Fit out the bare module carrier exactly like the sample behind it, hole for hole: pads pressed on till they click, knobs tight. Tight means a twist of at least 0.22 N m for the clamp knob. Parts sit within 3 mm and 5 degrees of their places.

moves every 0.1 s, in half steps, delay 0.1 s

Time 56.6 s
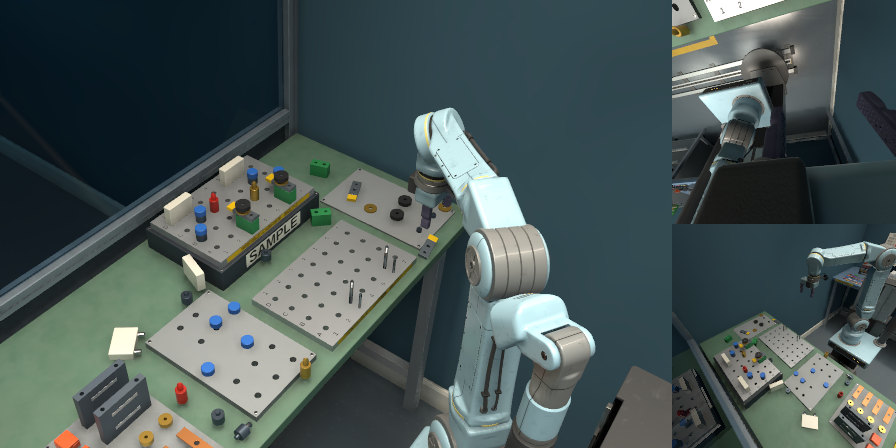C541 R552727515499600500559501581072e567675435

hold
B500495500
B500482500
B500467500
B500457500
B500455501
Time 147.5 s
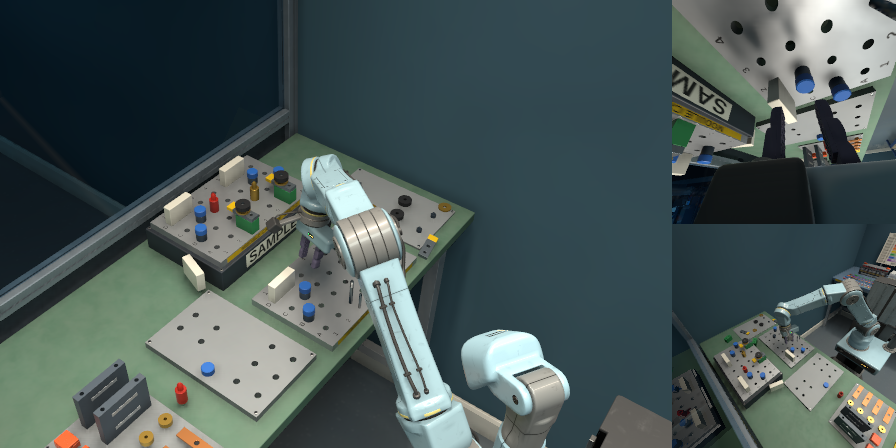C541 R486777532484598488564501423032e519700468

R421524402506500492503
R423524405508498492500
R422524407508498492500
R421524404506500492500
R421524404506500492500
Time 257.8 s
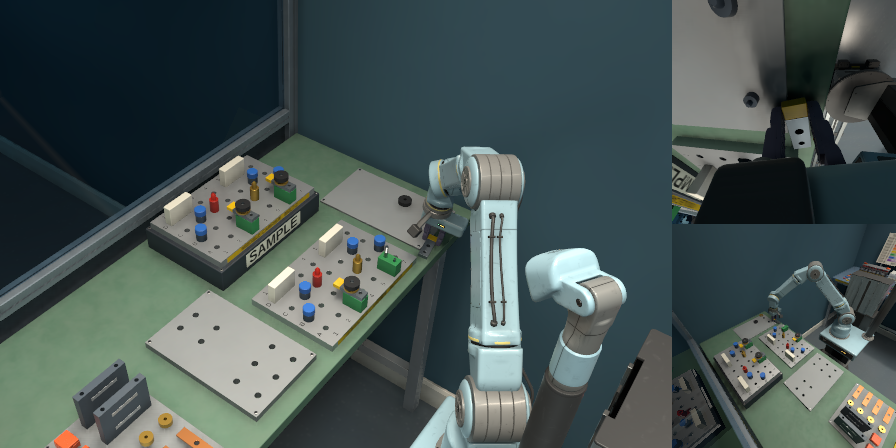C541 R567798584490599509589513457024e580700513

R462448471497458497500
R438444452496430494500
R424444442497416492500
R424446442497414492500
R424448442498414490500
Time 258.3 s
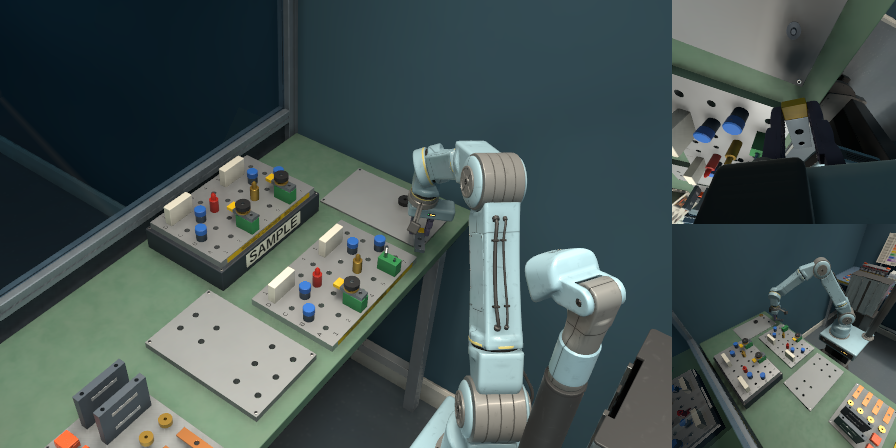C541 R551782572492600501598507518023e577692503

R424448442499414491500
R426454443501416492500
R430466449501422492500e489486474
R452498465502446494500
R477526482501472498500
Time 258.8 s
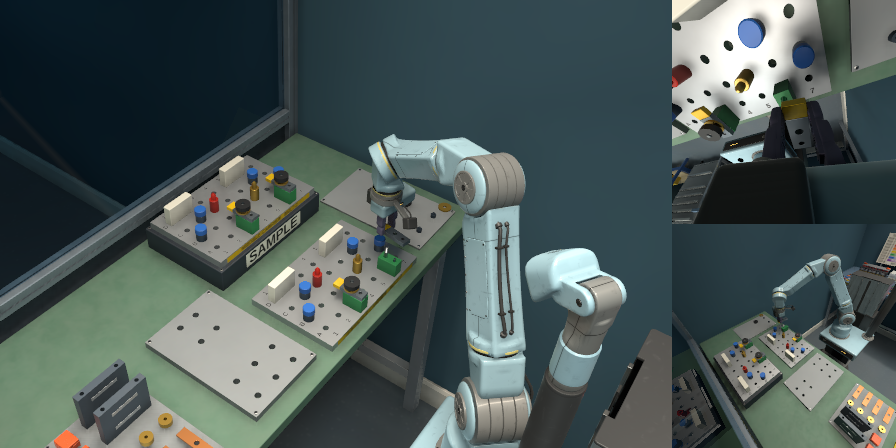C541 R533773558500600500564500577023e573688495

R492524494
R498508499
R502500501500500500500
hold
R500500500
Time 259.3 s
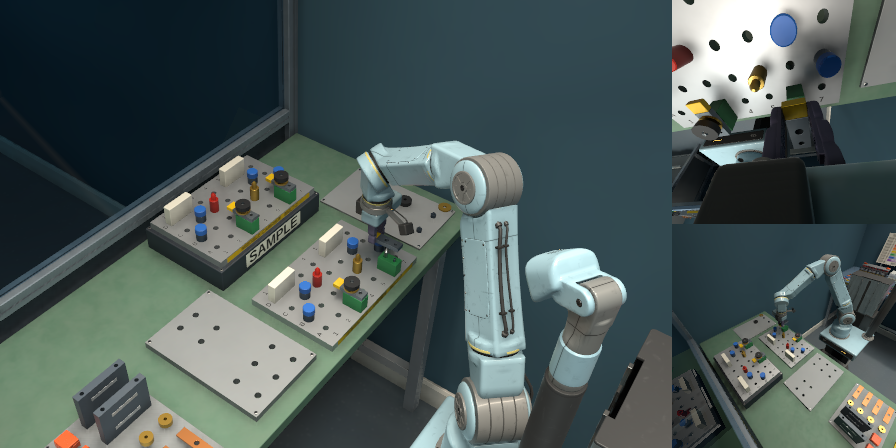C541 R532777557500600500558500581023e572688497

hold
R502502501500502504500
R502506501500502506500
R502510501
R500514500
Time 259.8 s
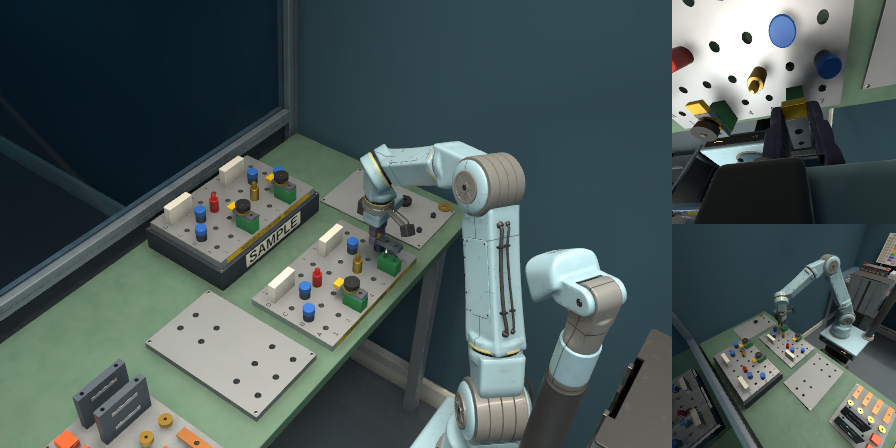C541 R532778557497600500559502581023e573689497

R500520500
R500524500
R500526500
R501524498
R500522500
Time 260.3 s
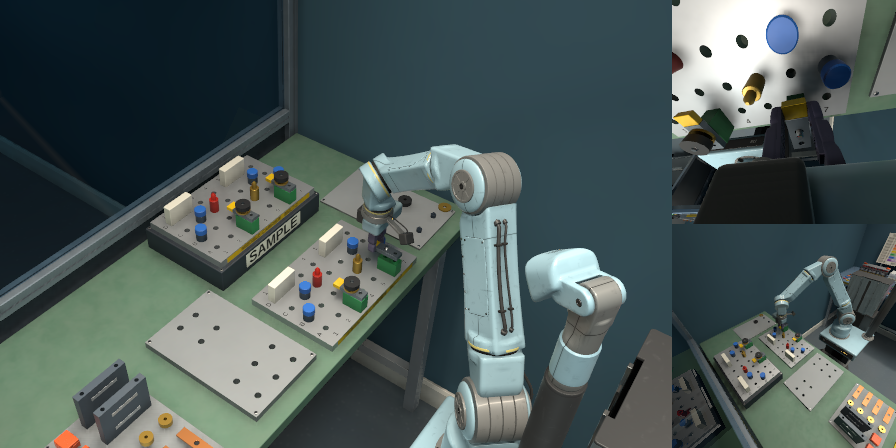C541 R532785557497600500559502581023e572690500

R500518500
hold
hold
R500502500499500502500
R500502500499500502510
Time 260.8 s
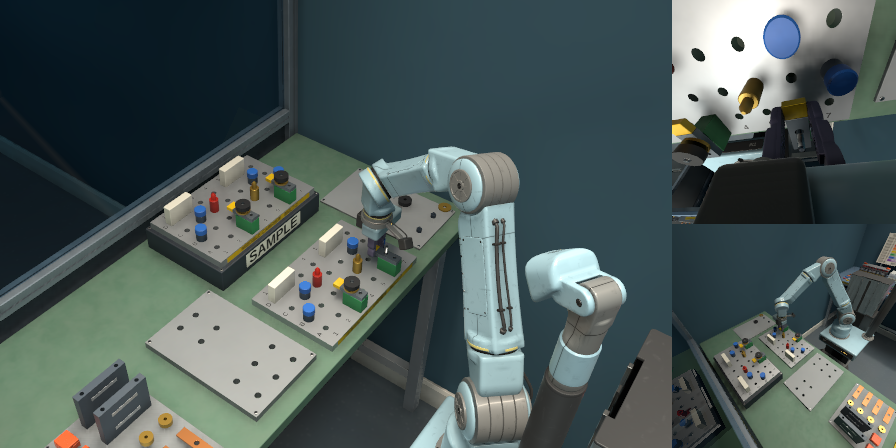C541 R532787557497600500559502581023e572691501

R500502500500500500507
hold
hold
R500496500
R501480498
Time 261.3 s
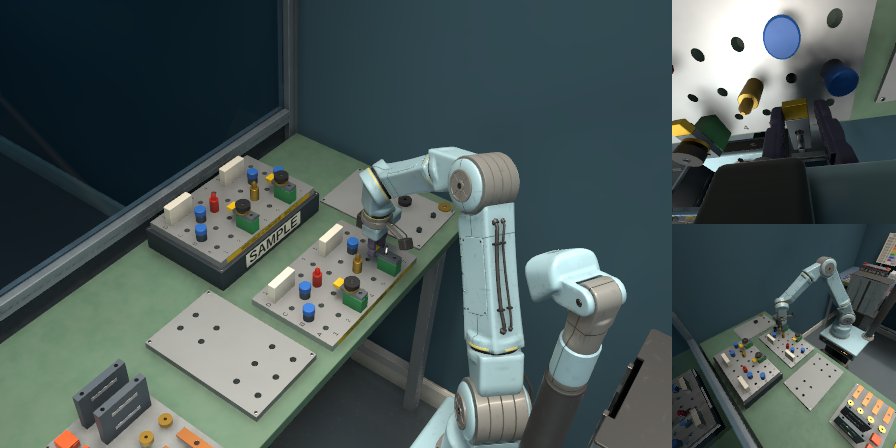C541 R532787557497600500559502581031e572691501

R502460501502502501500
R514436519501510503500
R532424544503522503503
R552460567505534504500
R564502585505544504504
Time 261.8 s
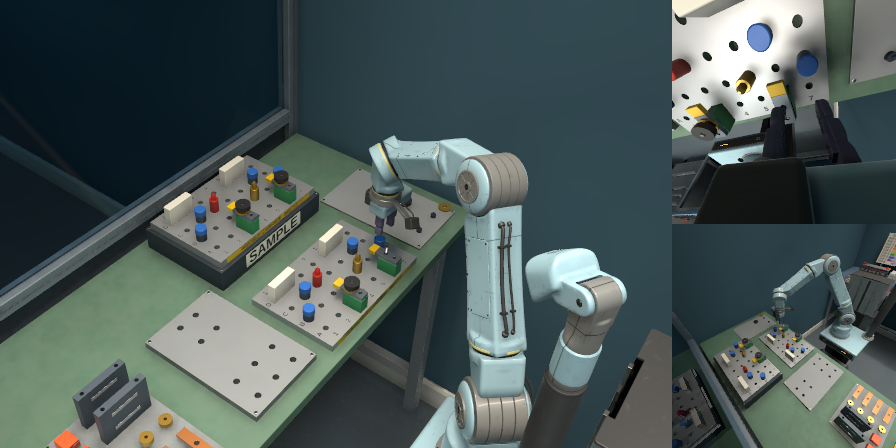C541 R539772565495600503571501571034e575689498

R569532594505548504500
R569542594507546503500
R570544592510546502500
R570544592508548501503
R569542590508546501500e516552559
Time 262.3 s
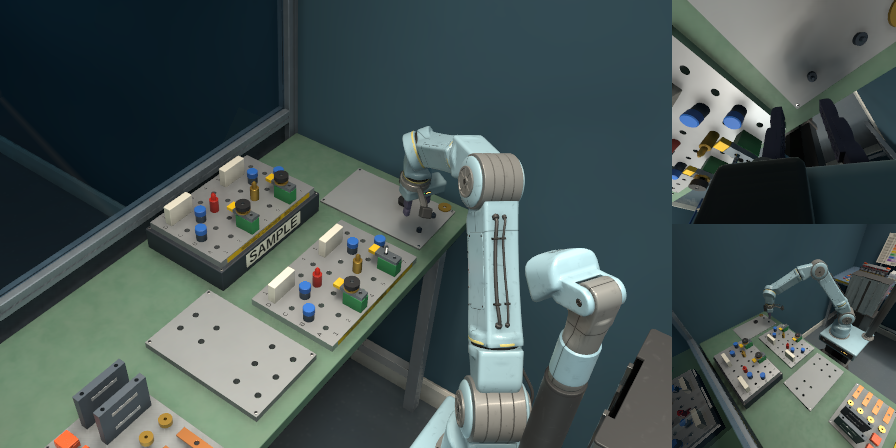C541 R557783591495599511594501533039e578700513

R572544593510548502500
R572544591509546499500
R566540586509544499500
R546532565507534499500
R532520542504522500503
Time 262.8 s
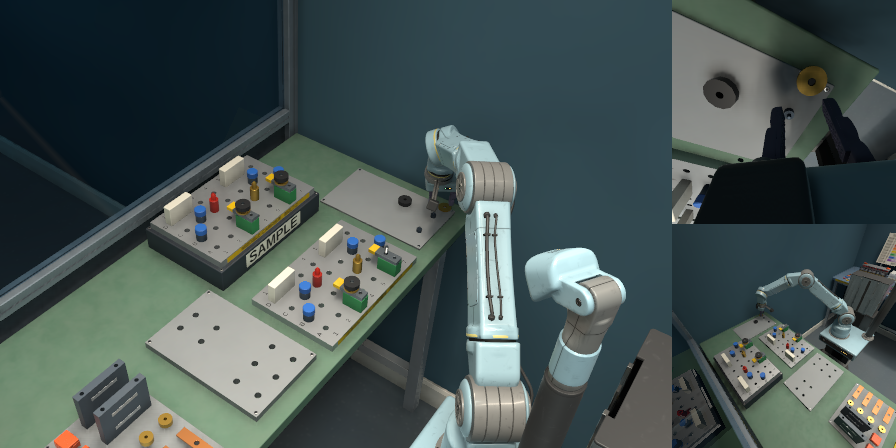C541 R575793614501598519600500493039e581716528

R515510521503510499500
hold
hold
hold
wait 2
R499506502
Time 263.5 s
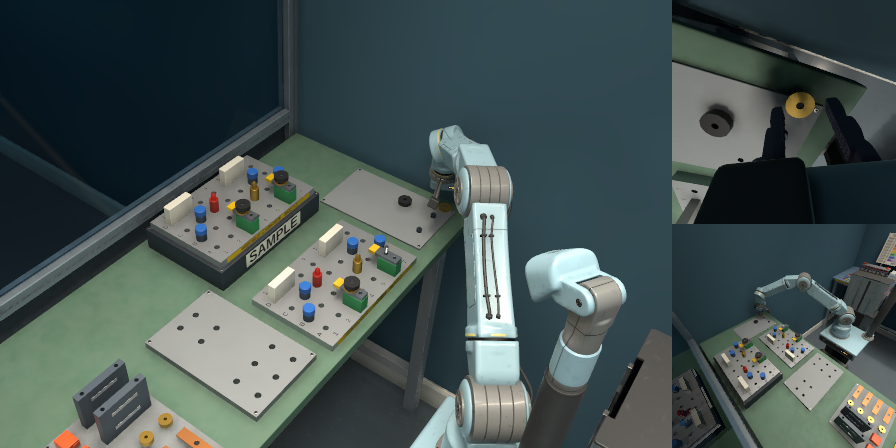C541 R577795617503598520599500488042e581719530

R499512502
R499516502
R500516500
R500512500
R503506499500500500484
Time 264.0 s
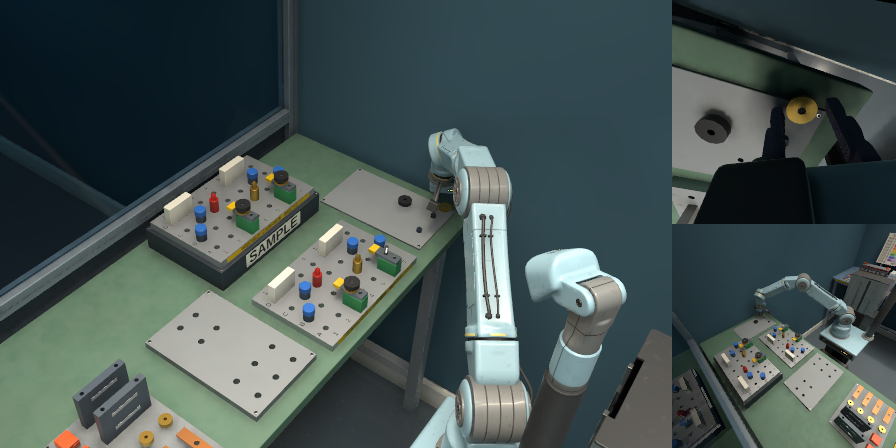C541 R577798617503598520599500488042e581720531

hold
R500500500
hold
hold
hold
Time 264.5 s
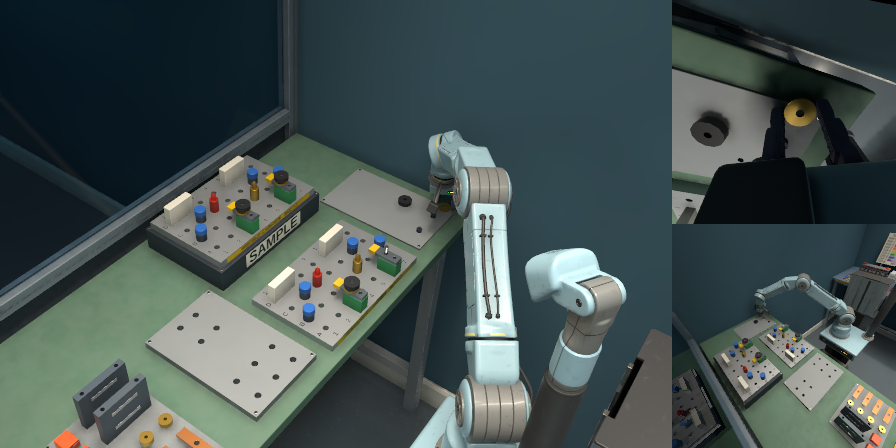C541 R577798617503598520599500488033e581720531

R500496500500500500490
R497482497
R492466488500496500500
R472458458500484500500
R450458427500472500500
R439460412500468500500
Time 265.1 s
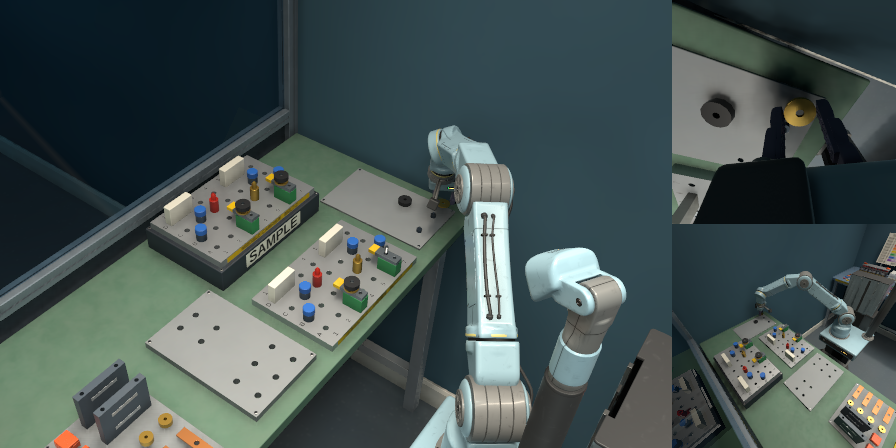C541 R571790608500598520600500500032e580709523

R439462407499468502500
R437462406499466502500
R439462407498466499500e500444433
R436464406498464499500
R437464406500466500500
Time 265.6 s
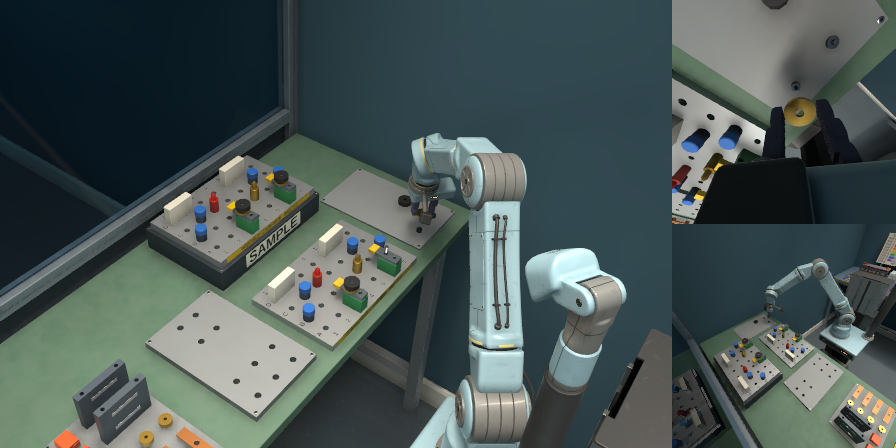C541 R556781585494598520596500529032e579692503

R436464406500466500500
R437464406497466501500
R440474412497466501500
R444486416498468499500
R461510442500478500500
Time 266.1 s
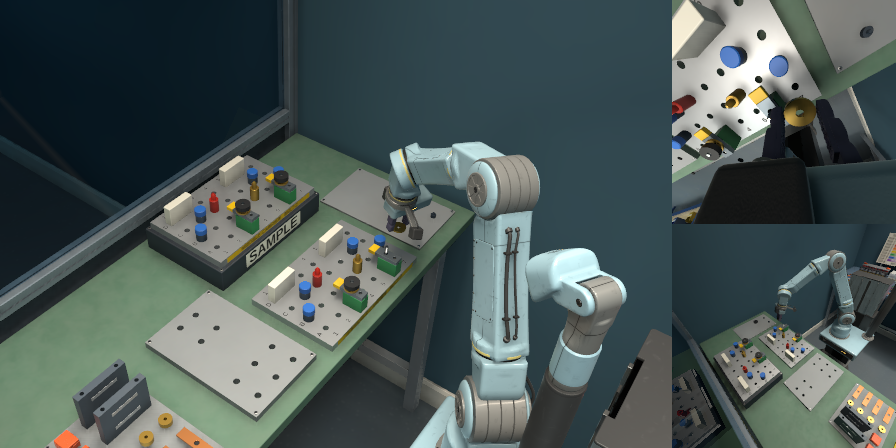C541 R539772559488598516582500558032e576682485

R484528476
R495524496
hold
R500500500500500500500
hold
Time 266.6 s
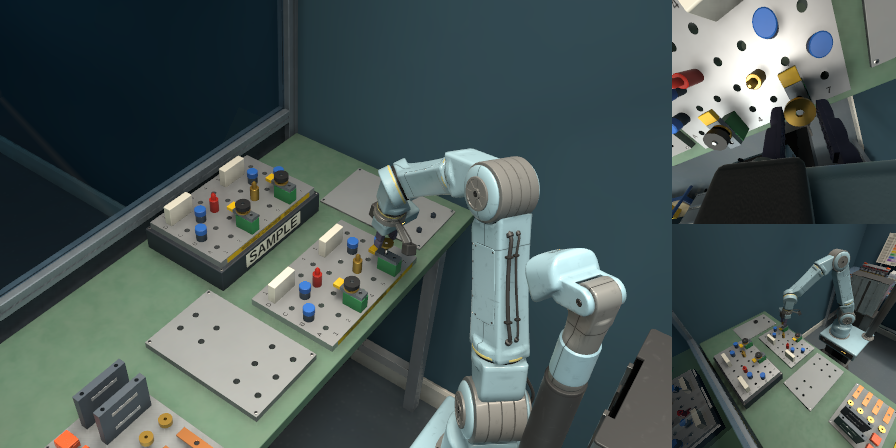C541 R535776553487598516578500563032e576683486

hold
hold
R501504503
R503510503503500499500
R504514502
R503516499
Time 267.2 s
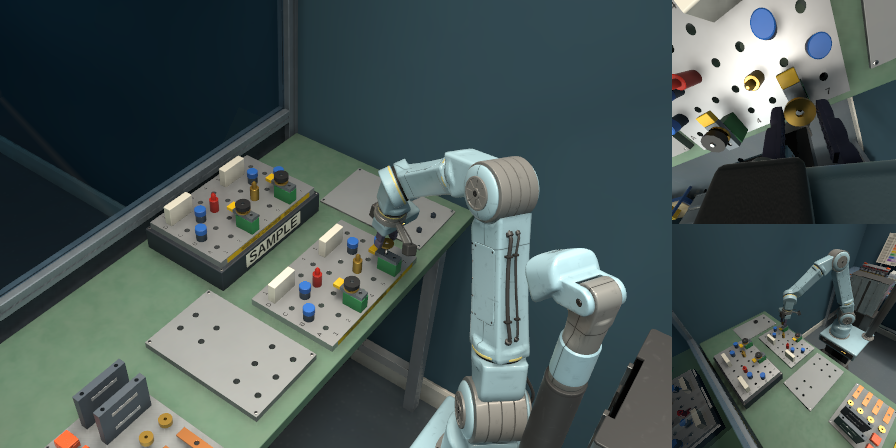C541 R536778554488598517578499563032e575683486

R500520500
R500524500
R500522500
R500518500
hold
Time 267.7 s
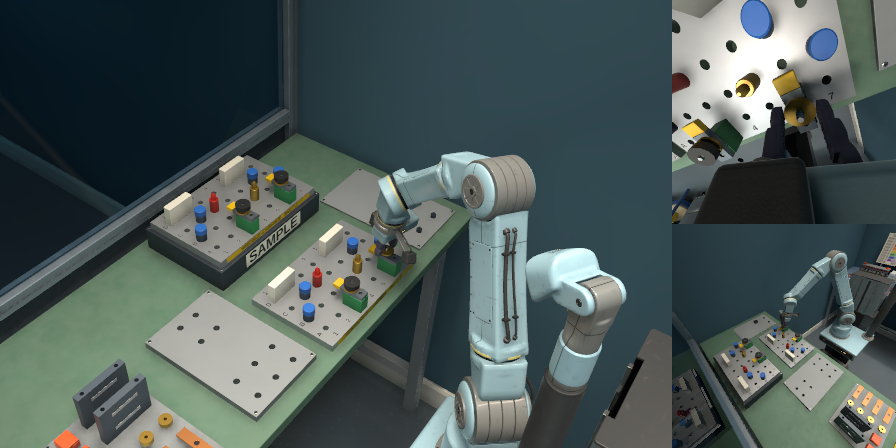C541 R536783554488598517578499563032e575684490

R500504500
hold
hold
R500502500500500500510
R500502500500500500508
hold
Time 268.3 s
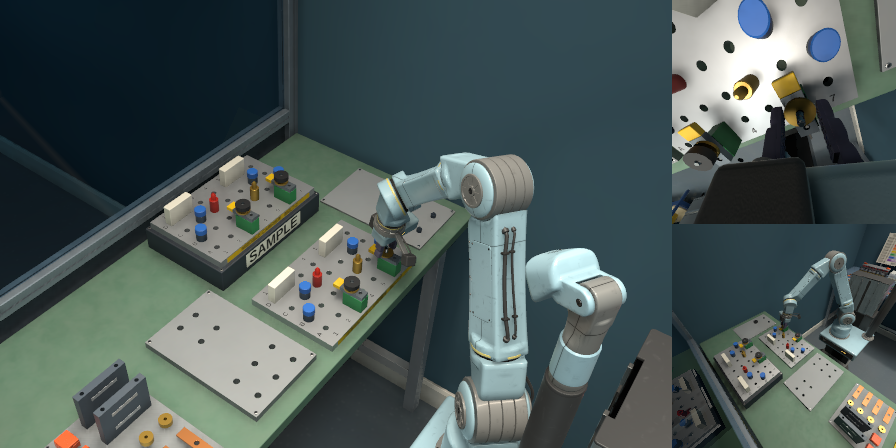C541 R536784554488598517578499563038e575684490

R500500500
R500488500
R498470499
R500442500
R501410507498498499500
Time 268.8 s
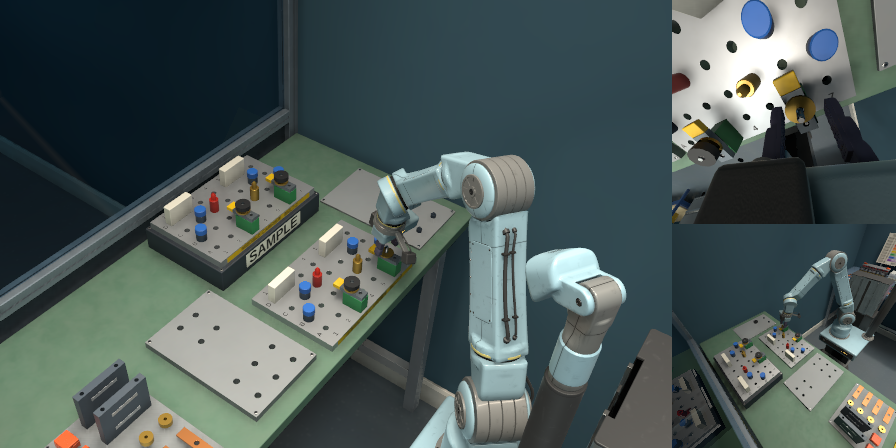C541 R536780554488598517578499563041e575683486

R509412530497486497500
R522444566495472496500
R531492591492462494500e522538583
R534532601492458492500
R534556601495458491500
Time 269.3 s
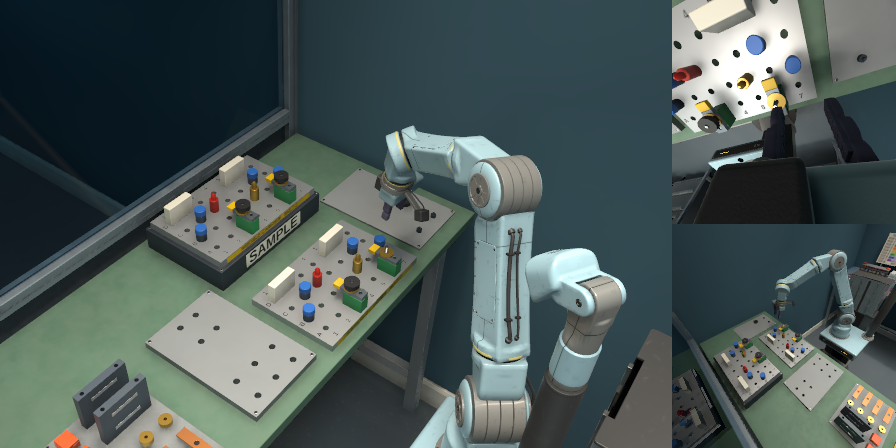C541 R542767572489599509558499582041e580689498

R532560598495458491500
R536560600495458491500
R535562602495458491500
R533560596498460490503
R532560598498460490500
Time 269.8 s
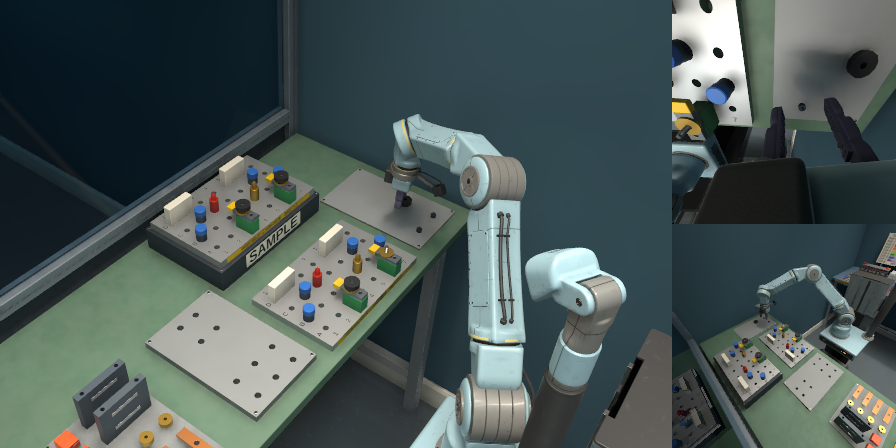C541 R550782597494600501525500597041e581712525

R527552585499464491500
R521538559500476494500
R512520533502486496500
R503508514501494498500
hold
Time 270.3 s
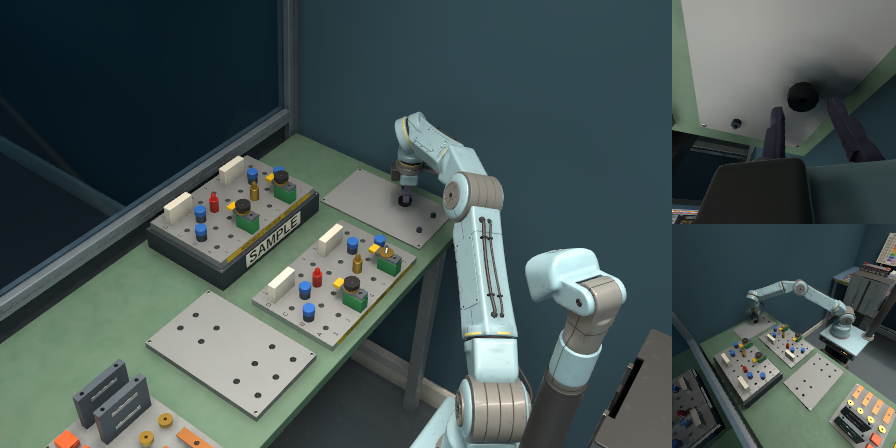C541 R555792613500600500501500600044e578729536

R500500500
hold
R503504499
R503514499
R500520500
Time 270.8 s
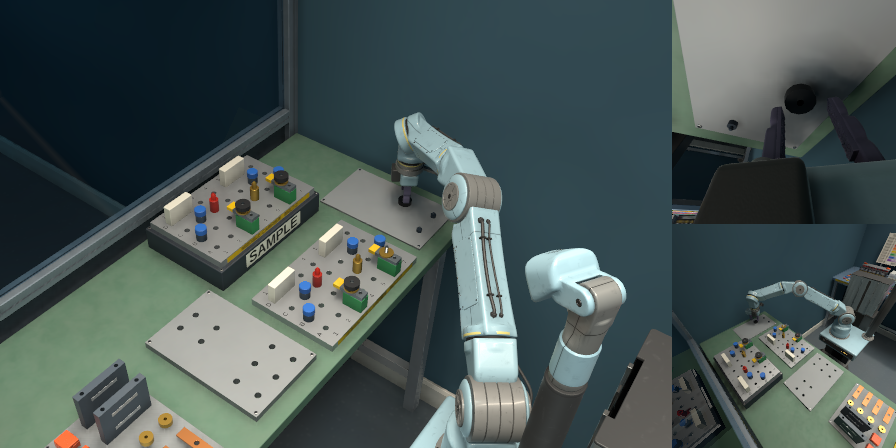C541 R556794613500600500501500600044e578729536

R500524500
R500520500
R500512500
R499504502500500500483
hold
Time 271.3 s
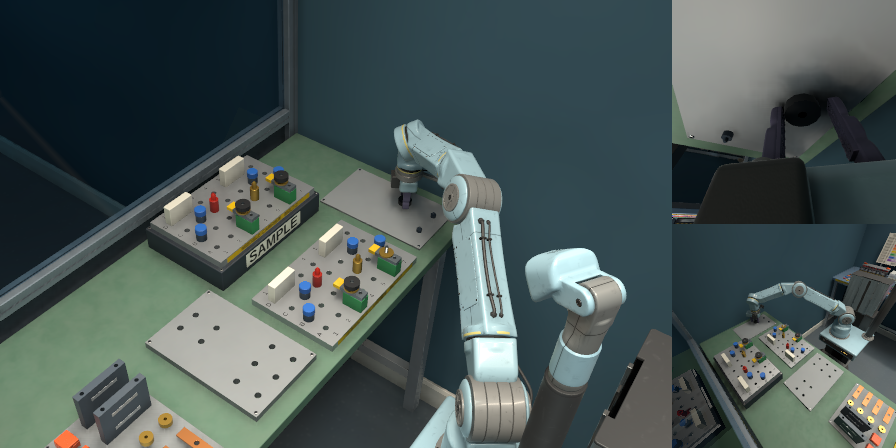C541 R556797613500600500501500600042e578730537

hold
hold
hold
hold
R499490497
R499472493
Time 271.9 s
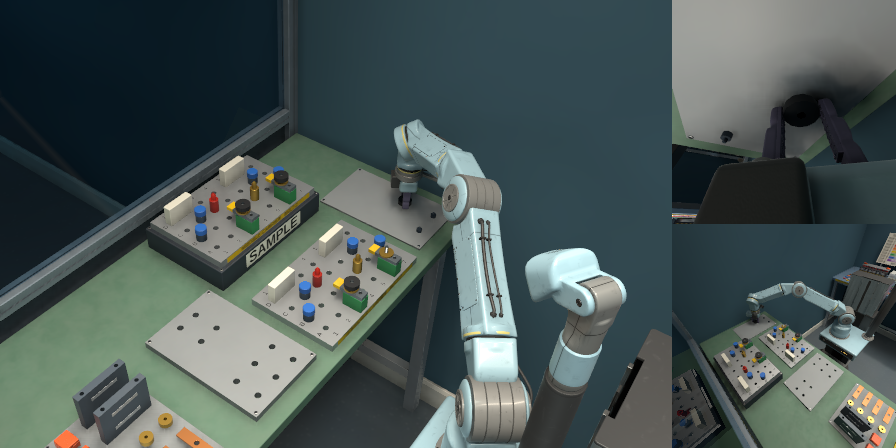C541 R556797613500600500501500600035e578730537

R495460472500492500500
R486458440500480500500
R481458416500472500500e527412442
R479454400499466502500e529408432
R477456395499464502500e520414426
